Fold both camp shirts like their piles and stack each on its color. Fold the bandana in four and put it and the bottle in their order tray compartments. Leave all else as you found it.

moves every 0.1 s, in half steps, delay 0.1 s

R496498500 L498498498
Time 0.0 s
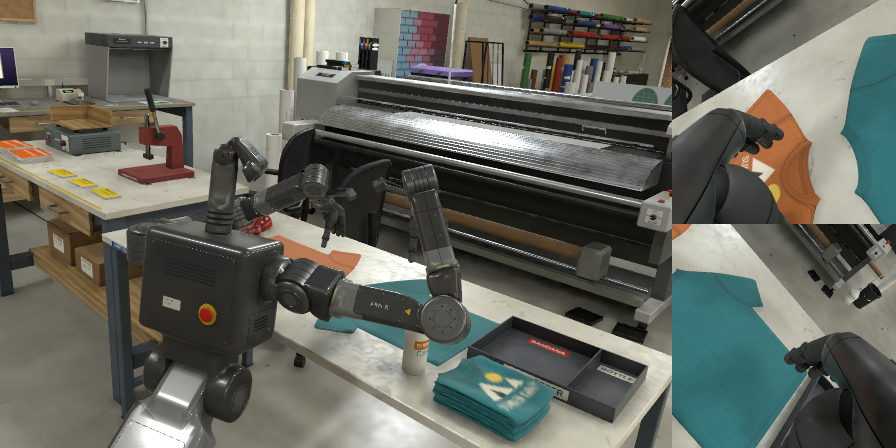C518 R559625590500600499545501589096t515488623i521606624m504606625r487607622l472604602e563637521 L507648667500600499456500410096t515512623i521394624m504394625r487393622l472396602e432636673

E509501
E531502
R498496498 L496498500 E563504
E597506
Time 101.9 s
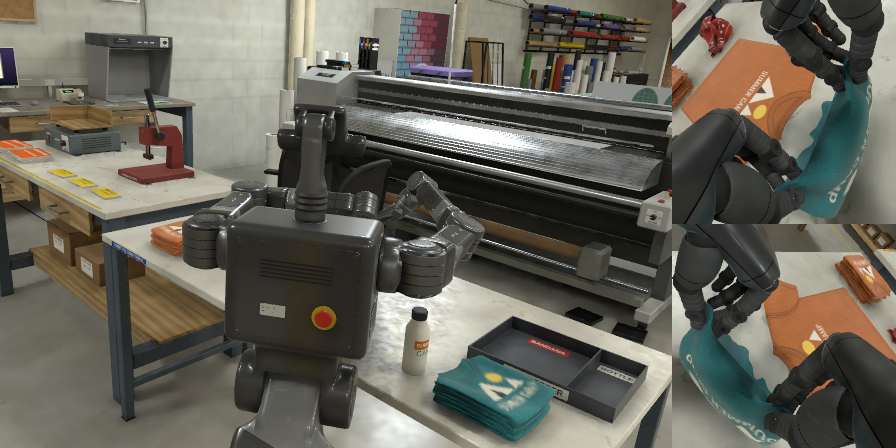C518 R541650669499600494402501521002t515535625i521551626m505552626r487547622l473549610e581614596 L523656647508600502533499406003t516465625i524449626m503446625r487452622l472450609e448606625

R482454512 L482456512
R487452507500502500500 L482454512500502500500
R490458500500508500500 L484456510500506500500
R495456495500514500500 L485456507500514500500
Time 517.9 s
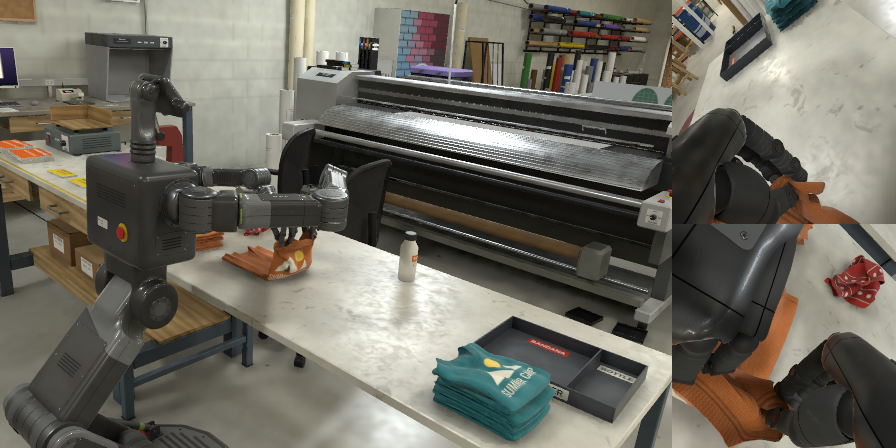C518 R486658709510599492431512571000t516539625i522552626m504551626r487547621l472549609e501610621 L467659686510599490421515559000t513460623i527451625m505448626r487453621l473451609e374625744

R462478532497500497500e487480539 L459478532496500496500
R462484532497500497500 L459482532496500496500
R462488532497500497500 L460486533496500496500
R462492532 L461492535496500496500
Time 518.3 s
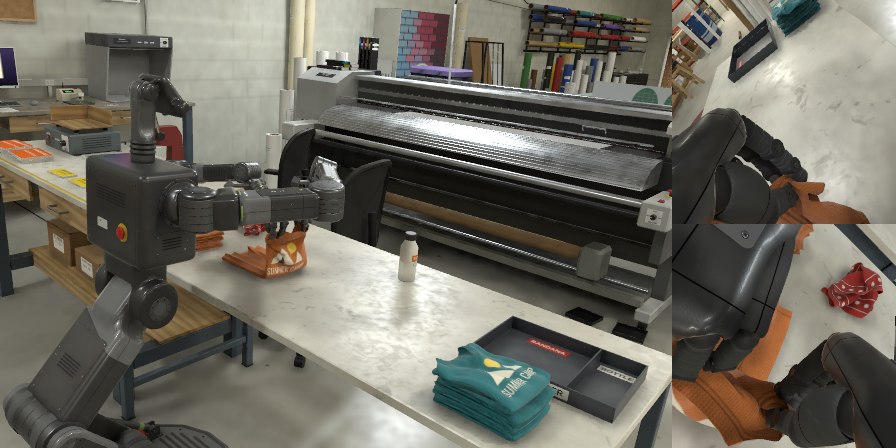C518 R479655715511599490431515571000t516539625i522552626m504551626r487547621l472549609e498607628 L459656692513598487421518559000t513460623i527451625m505448626r487453621l473451609e365626748

R462498532499500496500 L460500533495500494500e441508513
R463502531497500494500 L460506533495500494500
R465508529495500494500 L459510535493500493500
R463514528495500494500 L459516535493502493500
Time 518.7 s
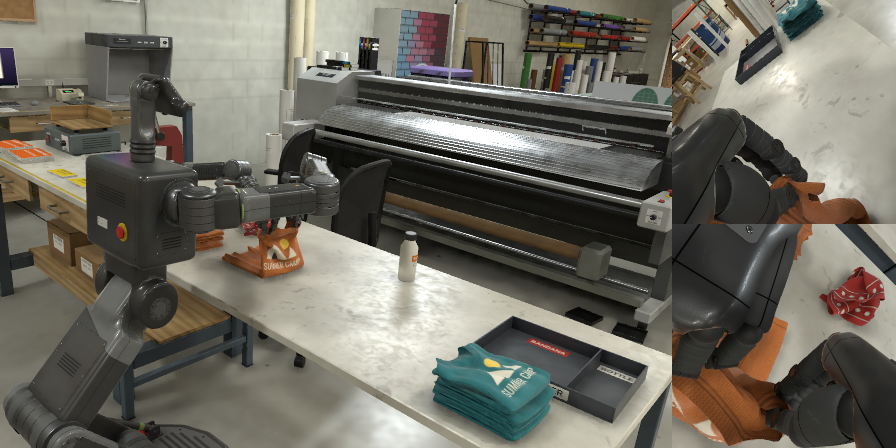C518 R473655721514598489431518570000t516539625i522552626m504551626r487547621l472549609e495605636 L452656698517597484422523558000t513460623i527451625m505448626r487453621l473451609e353628750

R462518529496500496500 L460518533493502493500
R463520531497500494500 L462520532493500493500
R466522528496500496500 L463522531493500493500
R466524528496500496500 L462522532493500493500
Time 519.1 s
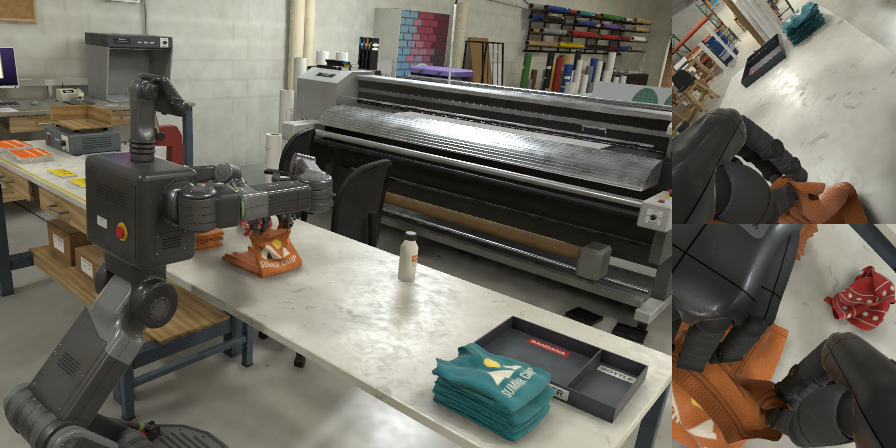C518 R466659727518597485432523570000t516539625i522552626m504551626r487547621l472549609e490607644 L445660705522595480424530557000t513460623i527451625m505448626r487453621l473451609e341633749

R468524527496500496500 L465522529493500493500
R468526527499500496500e470504538 L465524529493500495500
R469526525499500496500e470504535 L468528527493500495500
R469528525499500496500e470508535 L468528527495500494500
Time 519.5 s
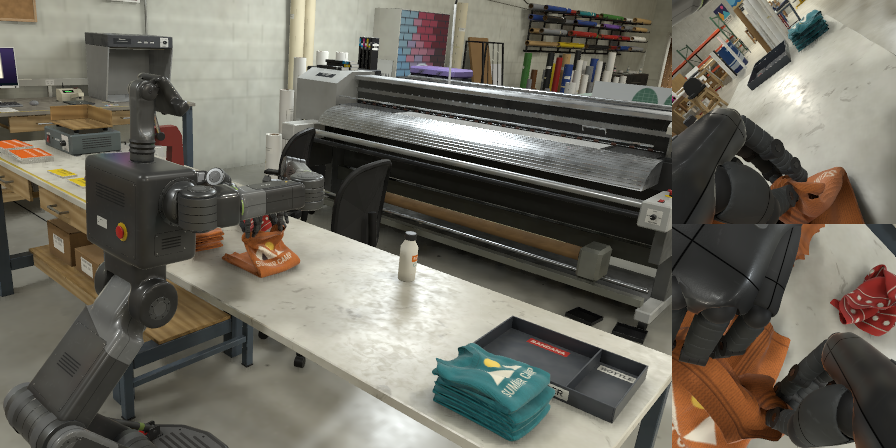C518 R460664733520596483433526569000t516539625i522552626m504551626r487547621l472549609e484607651 L438665711526593475425536556000t513460623i527451625m505448626r487453621l473451609e331636748

R470532524497500497500 L468532524495500494500
R472532523497500497500 L468532527496500496500e459512491
R473530521 L469532525496500496500
R472530520499500496500 L470534524495500494500
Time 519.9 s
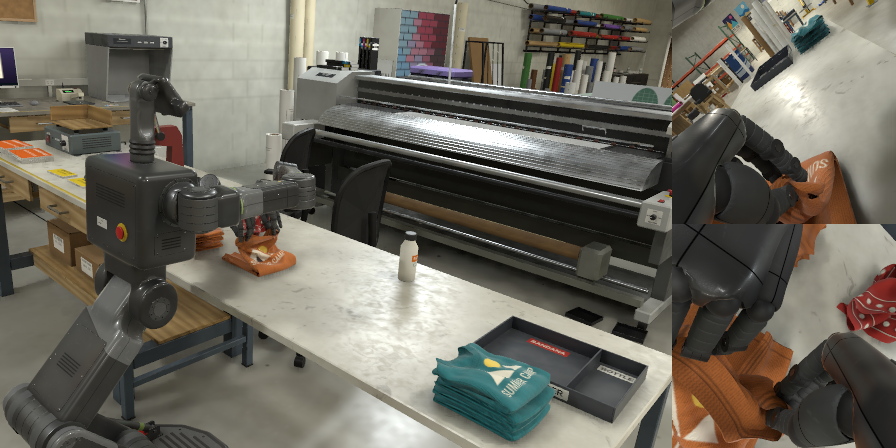C518 R454670738522596481433529569000t516539625i522552626m504551626r487547621l472549609e478611657 L432671716530591472427541554000t513460623i527451625m505448626r487453621l473451609e323639746

R474532519499500496500 L472532523495500494500
R474528519499500496500 L475528523496500496500
R481524515497500497500e468524524 L478522517497500497500
R488516511e474524519 L485516511
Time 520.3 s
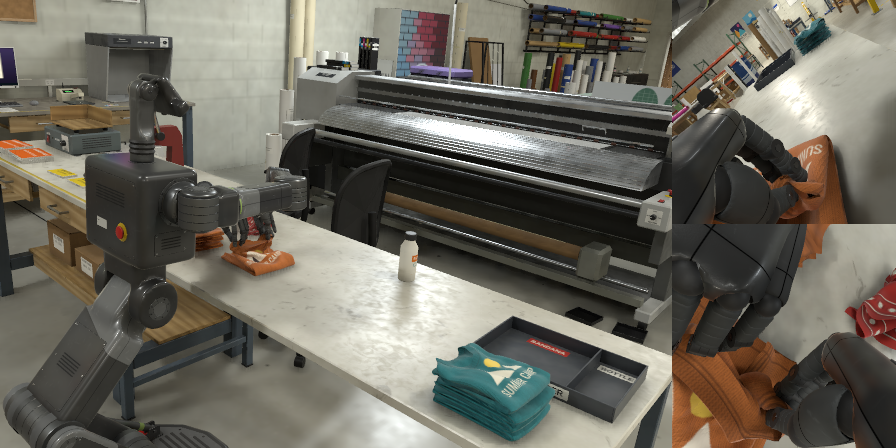C518 R449676742525595479434532568000t516539625i522552626m504551625r487547621l472549609e472614662 L427677721533589469428545553000t513460623i527451625m505448626r487453621l473451609e318642743

R494508503499500499500 L491508505
hold
R500498497
L500498497
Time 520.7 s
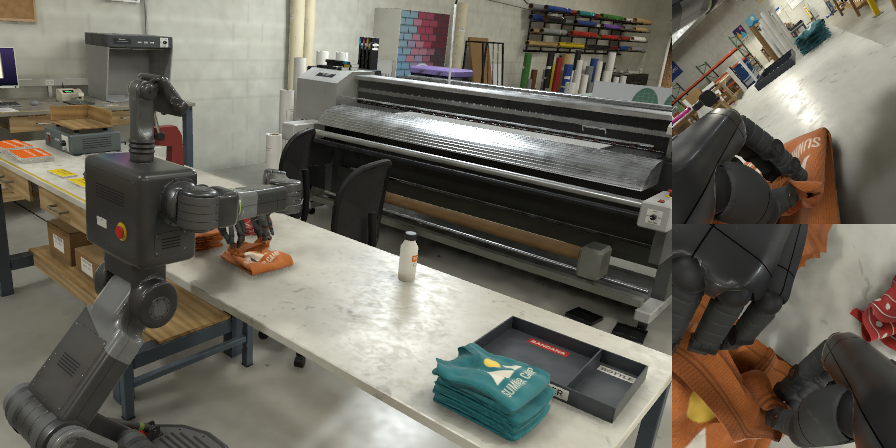C518 R448678743525594478434533568000t516539625i522552626m504551625r487547621l472549609e470616663 L425679722534589469428546553000t513460623i527451625m505448626r487453621l473451609e317642743

hold
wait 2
R502496496 L503498494
R503496494
hold
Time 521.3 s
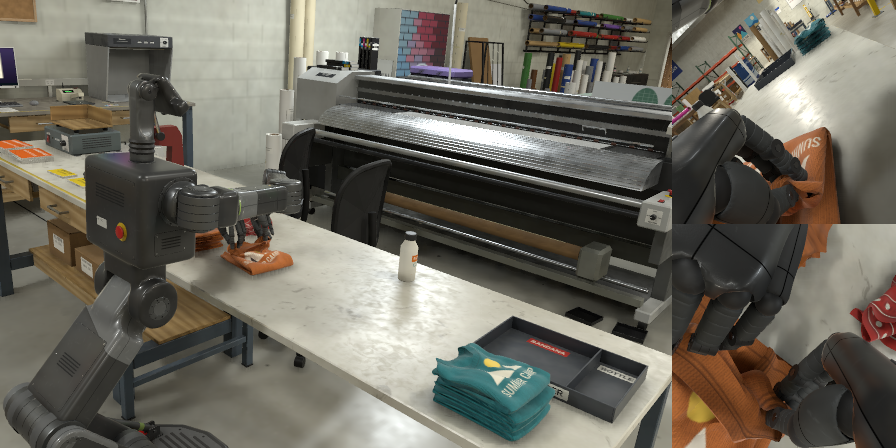C518 R448678743525594478434533568000t516539625i522552626m504551625r487547621l472549609e470616663 L425679722534589469428546553000t513460623i527451625m505448626r487453621l473451609e317642743

hold
hold
R497500500 L499500499500500497500
R494500503 L497502500
R491504505499500499500 L496504504499500499500
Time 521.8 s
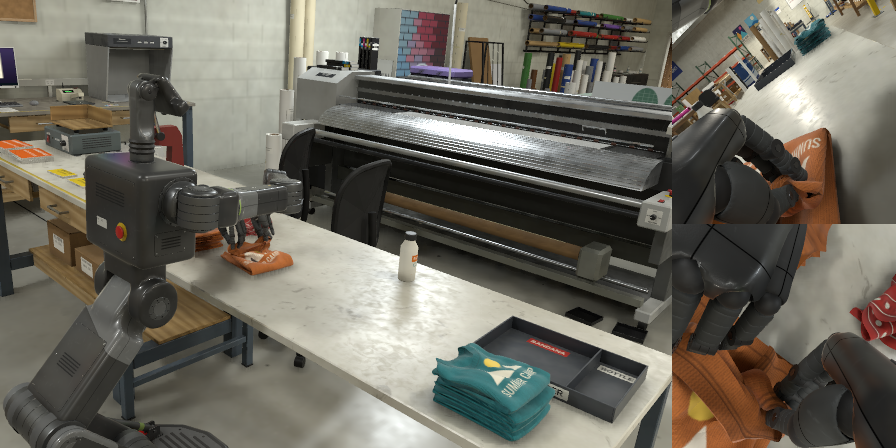C518 R448678743525594478434533568000t516539625i522552626m504551625r487547621l472549609e470616663 L425679722534589469429546553000t513460623i527451625m505448626r487453621l473451609e317642742

R490504507 L494506505499500499500
R488508508 L493508507
R488508508 L491508505
R487508509 L493508504
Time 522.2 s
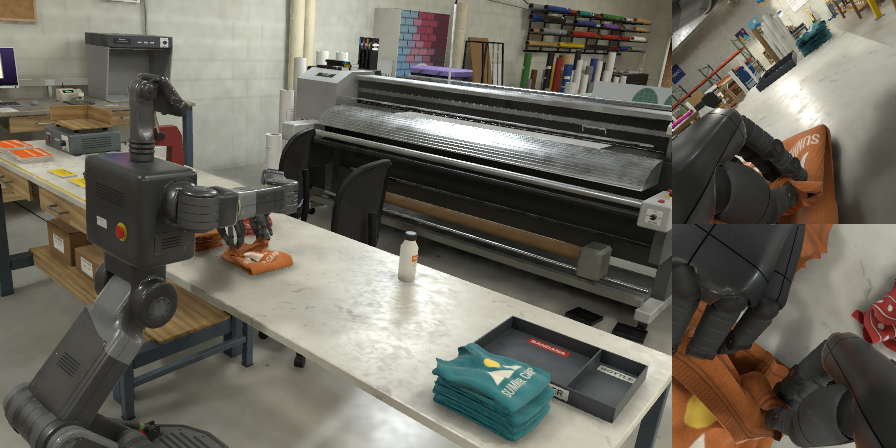C518 R446679745526594478435534568000t516539625i522552626m504551625r487547621l472549609e467617665 L424681724535588468429547552000t513460623i527451625m505448626r487453621l473451609e316643742

R487506509 L494508503
R490504507 L494506503
R491502502 L496502501
R497500500
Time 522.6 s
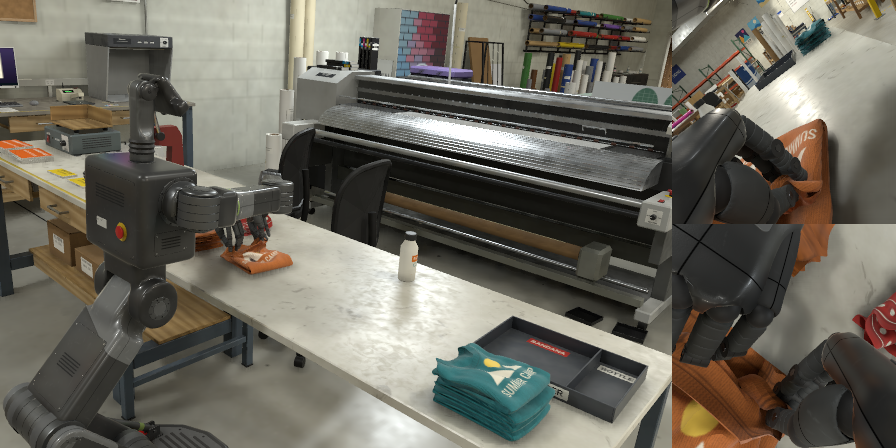C518 R444681747526594478435534568000t516539625i522552626m504551625r487547621l472549609e464618667 L423682725535588468429547552000t513460623i527451625m505448626r487453621l473451609e315643741

L500500497
hold
hold
hold
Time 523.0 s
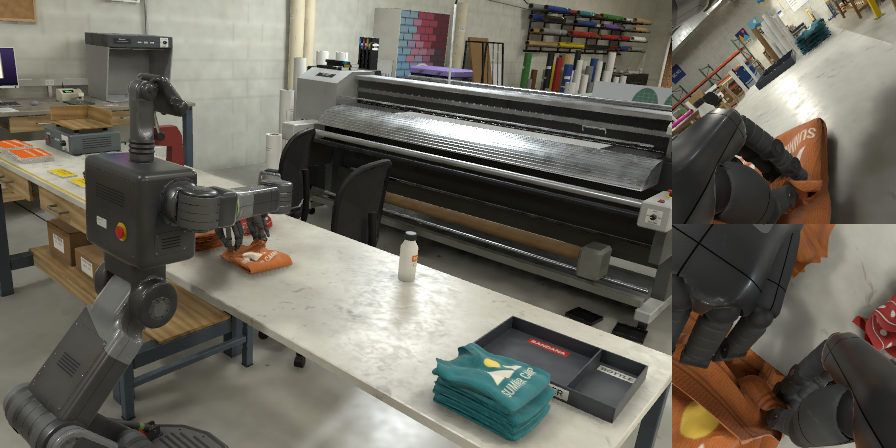C518 R443681747526594478435534568000t516539625i522552626m504551625r487547621l472549609e463618667 L423683725535588468429547552000t513460623i527451625m505448626r487453621l473451609e315644741

Rt503528487i498485493m501494496r500502501l500502500 Lt505478490i493510495m500509495r500498501l499498501
Rt501511495i499498499m500504499r499509501l499507501 Lt503493497i494500499m499498498r500491501l499494501
Rt500492499i498513500m500516500r500516501l499518501 Lt502510501i495487501m499487500r499482501l499483501
Rt499484500i498516500m500513500r500517500l500518500 Lt503517502i498484500m500487499r500481500l500477500
R500498497t500481500i498517498m500514500r501510499l501513499 Lt503519502i498482499m500485499l501484499
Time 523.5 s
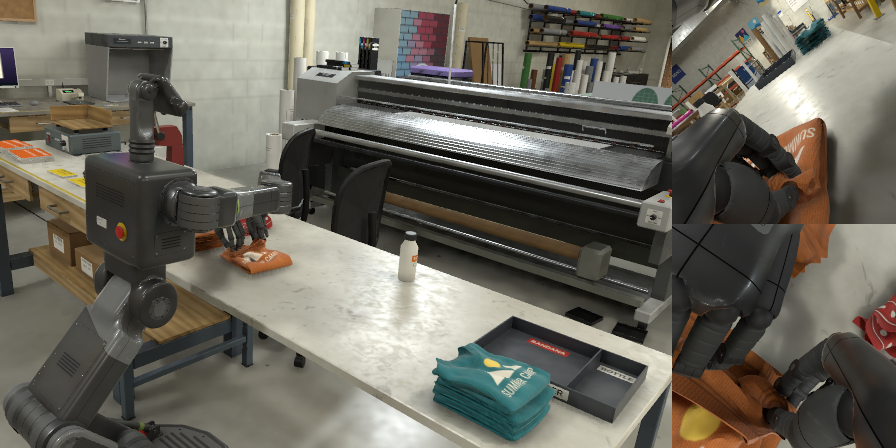C518 R443681747526594478435534568014t515533624i522561626m504563625r487562622l471565610e463618667 L423683725535588468429547552015t515468624i522439626m504437626r487437622l472435610e315644741

Rt499489500i499509499m500507500r500508499l501507499 Lt501511500i499489499m500492499r501493499l501494499
Rt500497500r500505500l501504499 Lt500503500i499497500m500497500l500499499
hold
Lt499498500l500499500
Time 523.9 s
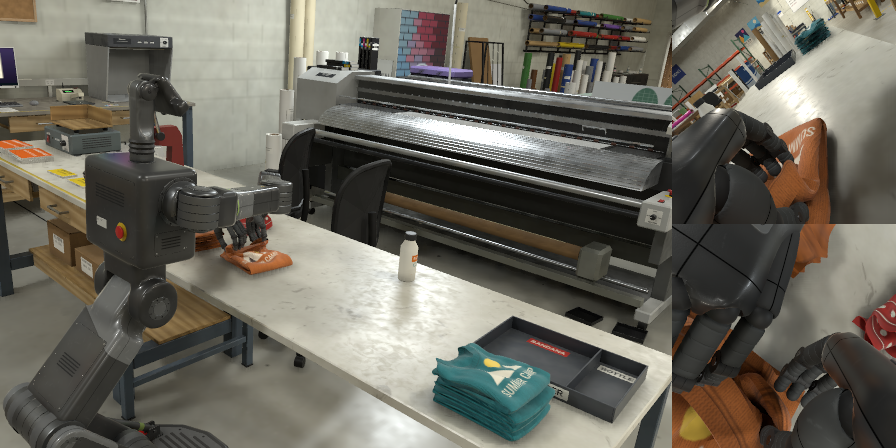C518 R443681747526594478435534568032t515523624i521570625m504570625r487570622l472572609e463618667 L423683725535588468429547552033t515478624i521429626m504430625r488430621l472428609e315644741

hold
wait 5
L499496499503500503500
R500496497501500501500 L497496500505500506500
R499496499503500503500 L496496501511500512500
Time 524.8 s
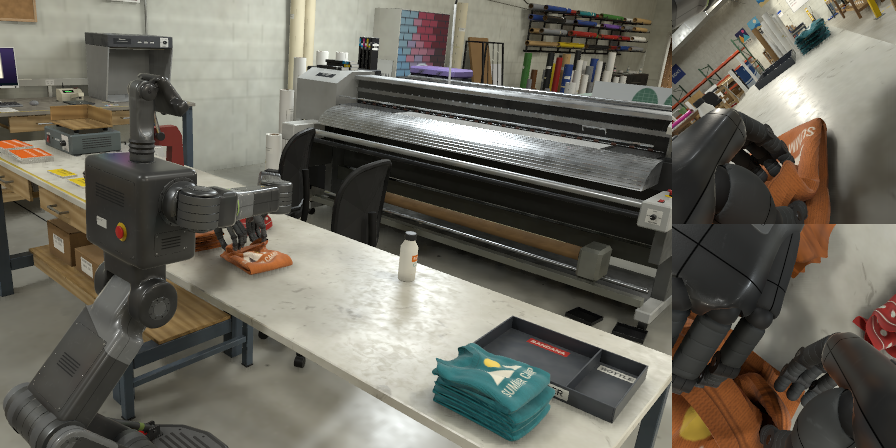C518 R443681747526594478435534568032t515523624i521570625m504570625r487570622l473572609e463618667 L423683725534589469429546553031t515476624i521430626m504430625r488430621l472427609e315643741

R497496500504500504500 L494498503515500516500
R496496501504500504500 L491498502519500521500
R494494503505500506500 L490500507520500522500
R493492504507500507500 L487502509520500522500
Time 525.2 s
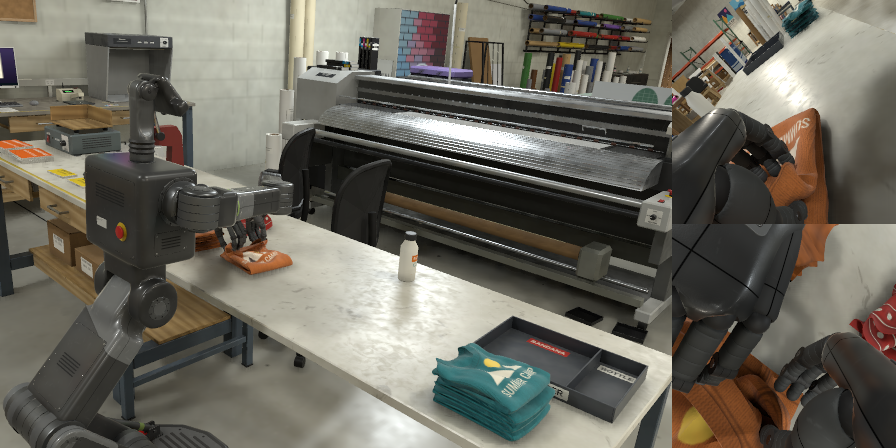C518 R443681748523595480434531568032t515523624i521570625m504570625r487570622l473572609e464619667 L421683726524595478424533557031t515476624i521430626m504430625r488430621l472427609e317638744

R491490505509500510500 L485504511520500522500e511470515
R491490505509500510500 L481504512520500522500
R491488505509500510500 L481502515519500521500
R493484504509500510500 L478504514515500516500
